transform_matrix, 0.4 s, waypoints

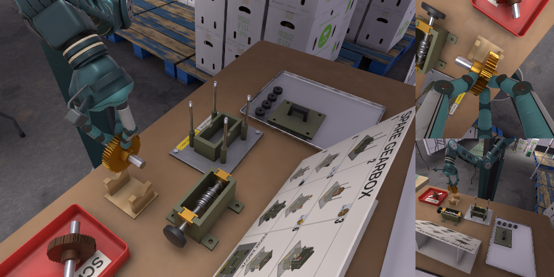R 29 -481 194, 0 0 -100, -69 72 0, 14, tips 0 -21 157, 11 6 153, -11 6 153. Base. Camera 120 -893 571, 14 69 -70, 98 -19 1
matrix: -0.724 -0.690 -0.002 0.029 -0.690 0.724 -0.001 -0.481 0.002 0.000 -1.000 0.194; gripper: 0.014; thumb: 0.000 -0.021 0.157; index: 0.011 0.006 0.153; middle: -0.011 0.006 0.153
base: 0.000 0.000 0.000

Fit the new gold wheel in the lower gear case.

matrix: -0.723 -0.691 -0.001 0.175 -0.691 0.723 -0.003 -0.420 0.003 -0.002 -1.000 0.237; gripper: 0.000; thumb: 0.000 -0.001 0.148; index: 0.002 0.001 0.148; middle: -0.004 0.002 0.148
